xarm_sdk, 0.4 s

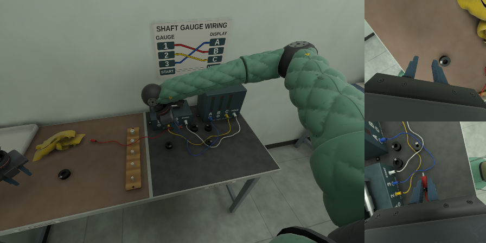R 656 -105 192, -2 -42 -91, -100 5 0, 12. L 571 539 133, 9 10 -99, 76 -65 0, 35. Base. Camera 143 -13 737, 70 -16 -70, -22 -98 0
right.set_servo_cartesian([655.5, -105.3, 191.9, -179.9, -24.8, -93.2])
right.set_gripper_position(95)
left.set_servo_cartesian([571.2, 539.1, 132.5, 179.8, -7.9, 49.4])
left.set_gripper_position(274)
base.move(0.0, 0.0, 0.0)

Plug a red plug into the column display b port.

right.set_servo_cartesian([630.4, -125.7, 199.6, -180.0, -24.9, -92.8])
right.set_gripper_position(0)
left.set_servo_cartesian([571.2, 539.0, 132.6, 179.8, -7.9, 49.4])
base.move(0.1, 0.0, 0.0)
